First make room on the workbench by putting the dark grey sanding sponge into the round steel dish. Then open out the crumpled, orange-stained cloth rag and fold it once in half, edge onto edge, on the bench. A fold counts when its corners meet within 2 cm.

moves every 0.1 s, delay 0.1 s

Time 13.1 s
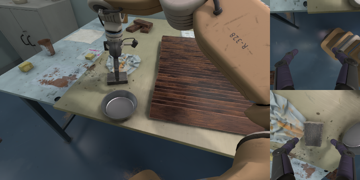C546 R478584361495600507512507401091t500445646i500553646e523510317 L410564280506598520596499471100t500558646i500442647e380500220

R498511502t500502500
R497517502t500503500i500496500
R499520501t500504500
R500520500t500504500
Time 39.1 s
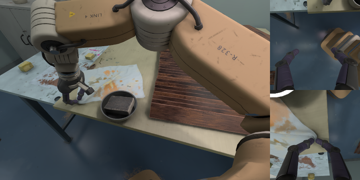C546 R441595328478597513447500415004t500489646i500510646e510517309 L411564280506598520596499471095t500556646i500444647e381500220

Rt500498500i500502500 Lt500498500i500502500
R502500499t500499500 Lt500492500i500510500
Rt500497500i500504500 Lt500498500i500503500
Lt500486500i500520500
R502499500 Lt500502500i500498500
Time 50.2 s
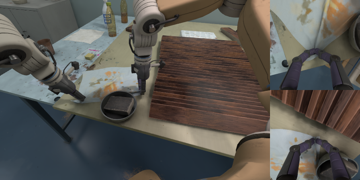C546 R505597342500600500514500401000t500494646i500507646e554506326 L443595330514596525587500450000t500506645i500496646e414515260

L500493498500495500500t500506501i500492501
L500493498500494500500t500509501i500490501
L500493498500494500500t500505500
L500492498500494500500t500507500i500493500
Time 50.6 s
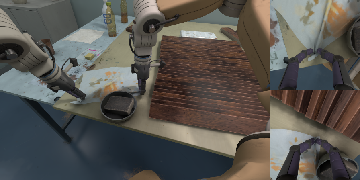C546 R505597342500600500514500401000t500494646i500507646e554506326 L443592330513596526590500456012t500515646i500486647e415513260

L500492498500494500500i500495500
L500493497500494500500t500505500i500494500
L500493497500494500500t500505500i500495500
L499492498500494500500t500505500i500495500
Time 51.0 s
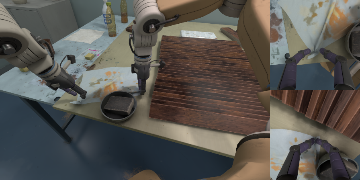C546 R505597342500600500514500401000t500494646i500507646e554506326 L443590330510596527594500465026t500522646i500479647e415512259

L499493498500495500500t500503500
L500495498
hold
hold
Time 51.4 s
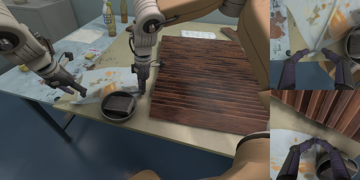C546 R505597342500600500514500401000t500494646i500507646e554506326 L442587329509596528596500471035t500526646i500475647e416511259

hold
L500499498500498500500
L500501498499492500500
L501502498499485500500
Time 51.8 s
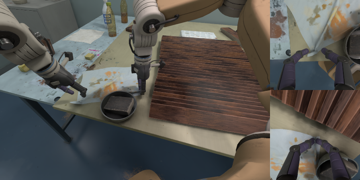C546 R505597342500600500514500401000t500494646i500507646e554506326 L442587329508596528597500474036t500527646i500474647e416510259

L502503498498478500500
L502504497498474501500
L503505497498474501500
L502506498498476500500
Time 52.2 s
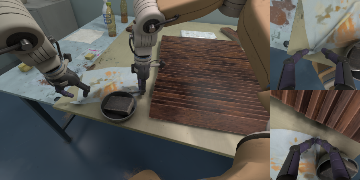C546 R505597342500600500514500401000t500494646i500507646e554506326 L443589329498597526600500507036t500527646i500474647e421512261

L501508498499483500500
L501511498499492500500
L500514498500497500500
L500514498
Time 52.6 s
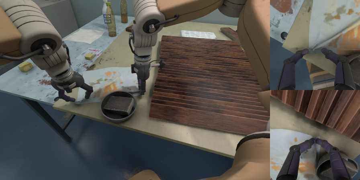C546 R505597342500600500514500401000t500494646i500507646e554506326 L443594329493597523596500528036t500527646i500474647e427516263

L500508498
L500502498500500500500
L503501494500497500500
L506501491500494500500
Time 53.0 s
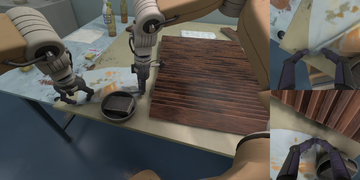C546 R505597342500600500514500401000t500494646i500507646e554506326 L443597328492597523595500530035t500526646i500475646e426518264

L508501489500493500500
L507501489500493500500i500499500
L505501492
Lt500501500
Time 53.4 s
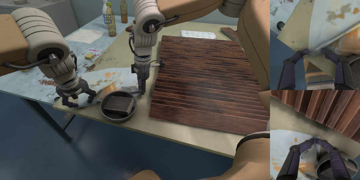C546 R505597342500600500514500401000t500494646i500507646e554506326 L446597325490597523592500539035t500526646i500475646e426517264

L500501498499500500500i500499501
hold
hold
Li500498501
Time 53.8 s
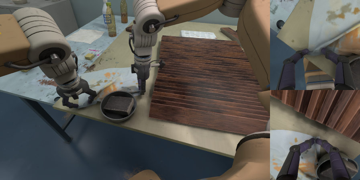C546 R505597342500600500514500401000t500494646i500507646e554506326 L446597325490597522592501540035t500526646i500475646e427517264

L500498498
L499490497501501499500e499491497
L498481498502504500500e497483493
L494474499503509501500i500501500e492480490
L492477499503510501500e488483490
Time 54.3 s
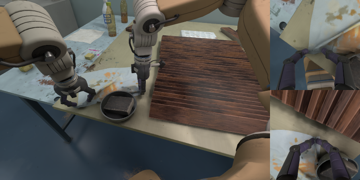C546 R505597342500600500514500401000t500494646i500507646e554506326 L446593324490597524593500537037t500527646i500473647e426513262

L495487499502506500500
L498495499
hold
hold
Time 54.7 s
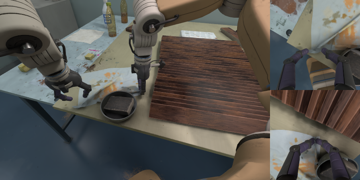C546 R505597342500600500514500401000t500494646i500507646e554506326 L444587325492596528596500528036t500527646i500474647e423508259

L498499498500491497500t500499500
L497499498500481495500i500502499
L497499498499475493500t500495499i500508498
L497499497499473492500t500497500i500503500e505502502
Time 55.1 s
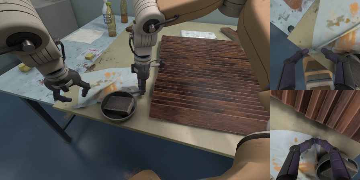C546 R505597342500600500514500401000t500494646i500507646e554506326 L443587325492596526589495546035t500526646i500475647e423509260

L496498497499472492500t500494498i500510497
L496498497499472493500t500501501i500499501e504501501
L496499497499471493500t500496499i500506498e503503502
L497498497499472493500t500502501i500497501e502501500
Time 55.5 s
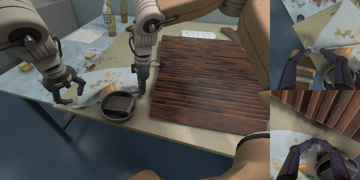C546 R505597342500600500514500401000t500494646i500507646e554506326 L442587324493598521560487579025t500522645i500481646e424509260

L496499497499472492500t500497499i500504499
L496499497499471492500t500502501i500497502
L496499497499471492500t500495499i500507499e498501500
L496498497499472493500t500499501i500499501e499499499
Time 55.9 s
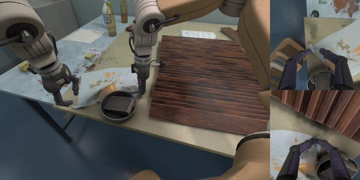C546 R505597342500600500514500401000t500494646i500507646e554506326 L441586323497598517519484597023t500521645i500482646e424510260

L496498497500475494500t500495499i500508498e495503500
L497499497500479494500t500501501i500497501e494503500
L498499498500488496500
hold
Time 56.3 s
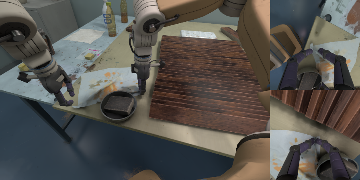C546 R505597342500600500514500401000t500494646i500507646e554506326 L439586323500599516484484597017t500518646i500485646e421510260

hold
L501506495500504501500t500499500
L501514493499507502500
L501515494499505501500
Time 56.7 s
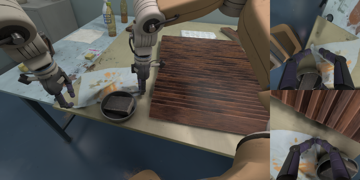C546 R505597342500600500514500401000t500494646i500507646e554506326 L440588322500599516486485598021t500519646i500482646e420510260

L501513497500502500500
L500512498
L499511498t500501500
L500506498
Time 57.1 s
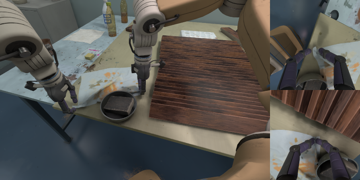C546 R505597342500600500514500401000t500494646i500507646e554506326 L440595321500599515489485598020t500518646i500482647e419514261

L500502498
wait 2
Lt500497499i500504499
L500500499t500490496i500513495
L500500499501500500500t500481492i500527487
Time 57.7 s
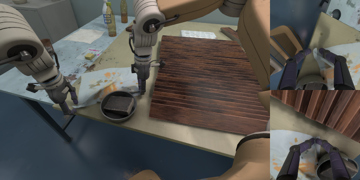C546 R505597342500600500514500401000t500494646i500507646e554506326 L440596321500599515489485598020t500519646i500482646e418515261

Lt500479490i500530484
L499499499t500504504i500494505
L499500499t500497500i500504500
Lt500484492i500520489
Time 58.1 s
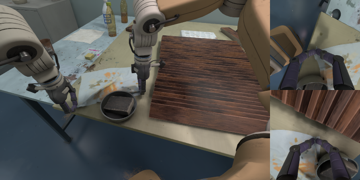C546 R505597342500600500514500401000t500494646i500507646e554506326 L440596321500599516489484598000t500510643i500496641e418515261

Lt500478488i500529482
Lt500485493i500520489
Lt500493497i500510496
Lt500496499i500506499
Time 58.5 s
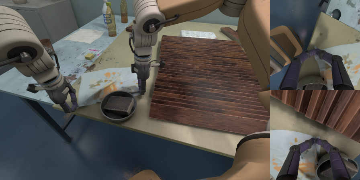C546 R505597342500600500514500401000t500494646i500507646e554506326 L439597321500599516489484598000t500507643i500498642e418515261

Lt500491496i500511495
Lt500480489i500526483
Lt500471481i500537471
hold
Li500536471
hold
Lt500472481
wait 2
L500496499t500473482i500535473
L500493499t500482490i500524485
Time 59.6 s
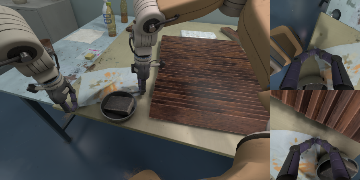C546 R505597342500600500514500401000t500494646i500507646e554506326 L439597321500599516489484598000t500507644i500498643e418515261

L501492499t500497498i500503498
L503492500501501500500t500508502i500488504
L507491504505505501500t500508502i500487503
L512490507510510501500t500508502i500488503
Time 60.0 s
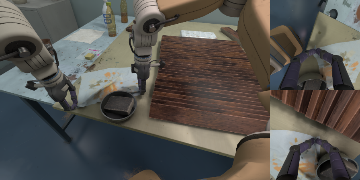C546 R505597342500600500514500401000t500494646i500507646e554506326 L441594322500599517491483598002t500511645i500493645e419514261

L515489509512512501500t500506501i500492501
L515491509511512501500t500504500i500495500
L512498507508509500500
L508506504506505500500i500498500
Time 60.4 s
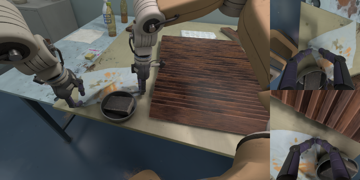C546 R505597342500600500514500401000t500494646i500507646e554506326 L447590327503595532508468594020t500519646i500483646e416511259

L504512501
L501513500501501500500
L500508499
L500502498
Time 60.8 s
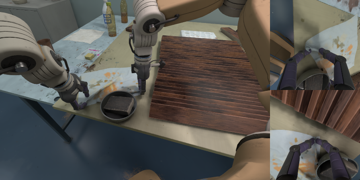C546 R505597342500600500514500401000t500494646i500507646e554506326 L449595328504593536511464593021t500519646i500482646e416514260

L502499494
L504499490
L504499488i500498501
L505499488
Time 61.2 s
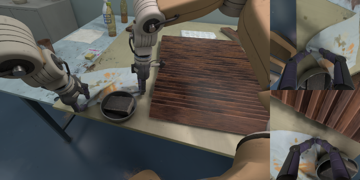C546 R505597342500600500514500401000t500494646i500507646e554506326 L450595325504593536511464593020t500519646i500482646e415514260

L505499488i500497501
L504498488
L500490491i500497501
L495480495
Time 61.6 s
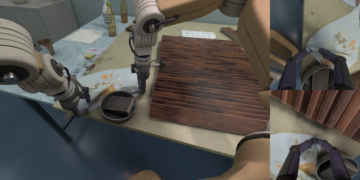C546 R505597342500600500514500401000t500494646i500507646e554506326 L452595321504593536511464593022t500519646i500481647e413513259

L491476496i500499500
L492478496i500501500
L495486498
L498494498
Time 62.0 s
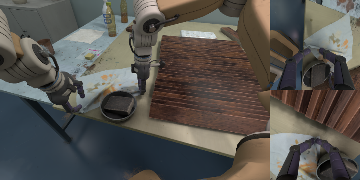C546 R505597342500600500514500401000t500494646i500507646e554506326 L449586320504593536511464593023t500519646i500480647e411508256

hold
L500499499
hold
hold
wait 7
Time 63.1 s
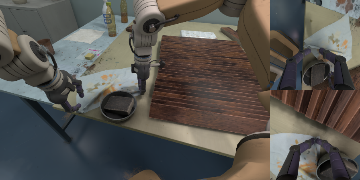C546 R505597342500600500514500401000t500494646i500507646e554506326 L448585319504593536511464593022t500519646i500481647e411507255

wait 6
L495498492497495499500
L491497486493491499500e501495498
L490497484491490499500
L490497485492491499500
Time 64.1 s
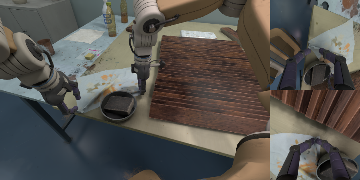C546 R505597342500600500514500401000t500493646i500507646e554506326 L446585316502595530503470595022t500519646i500481647e411507255

L494498491495494499500
hold
L500499499
hold
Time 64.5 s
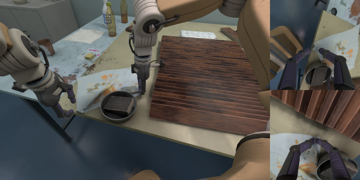C546 R505597342500600500514500401000t500494646i500507646e554506326 L444585313501597524495476597022t500519646i500481647e411506254

hold
L501501499501508501500
L502504501501516502500
L502506502501520503500
L502507501501520503500
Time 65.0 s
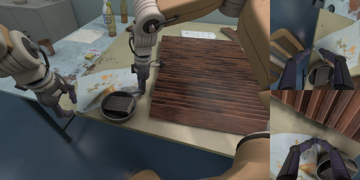C546 R505597342500600500514500401000t500494646i500507646e554506326 L444586313502597524508476597022t500519646i500481647e410506254

L502510500500514501500
L501512500500506500500
L500513499
L500512499
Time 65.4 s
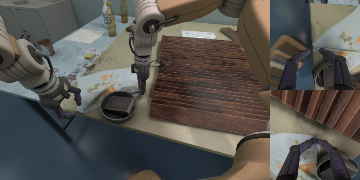C546 R505597342500600500514500401000t500494646i500507646e554506326 L445591314505597524528476593022t500519646i500481647e410508255

L500507499
L500502499
hold
hold
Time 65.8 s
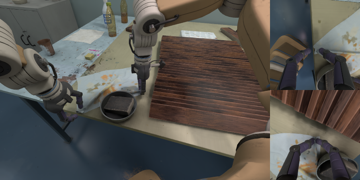C546 R505597342500600500514500401000t500494646i500507646e554506326 L445595314505597524528476593022t500519646i500481647e410511256

Lt500495500i500506500
hold
Lt500495500i500506500
Lt500495500i500506500
Lt500495500i500506500
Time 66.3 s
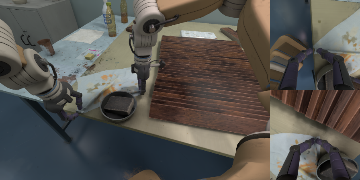C546 R505597342500600500514500401000t500494646i500507646e554506326 L445595314505597524528476593011t500514646i500486647e410511256

Lt500495500i500506500
Lt500495500i500506499
Lt500495500i500506499
Lt500495500i500506500
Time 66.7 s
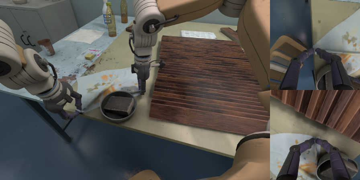C546 R505597342500600500514500401000t500494646i500507646e554506326 L445595314505597524528476593000t500508646i500492647e410511256

Lt500494499i500507499
Lt500495499i500503499
Lt500484492i500523488
Lt500472483i500539473
Lt500464474i500549458
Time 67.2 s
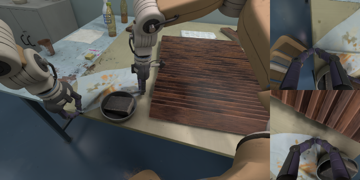C546 R505597342500600500514500401000t500494646i500507646e554506326 L445595314505597524528476593000t500507647i500492648e410511256

Lt500465475
Li500548459
hold
hold
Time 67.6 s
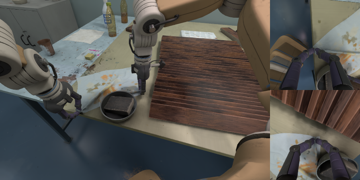C546 R505597342500600500514500401000t500494646i500507646e554506326 L445595314505597524528476593000t500506647i500493648e410511256

hold
hold
hold
hold
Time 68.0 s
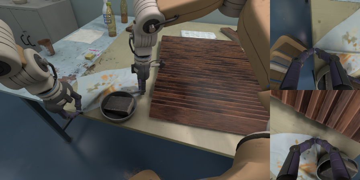C546 R505597342500600500514500401000t500494646i500507646e554506326 L445595314505597524528476593000t500505646i500493648e410511256

hold
hold
hold
hold
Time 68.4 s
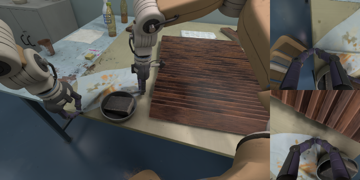C546 R505597342500600500514500401000t500494646i500507646e554506326 L445595314505597524528476593000t500506646i500493648e410511256

hold
hold
hold
hold
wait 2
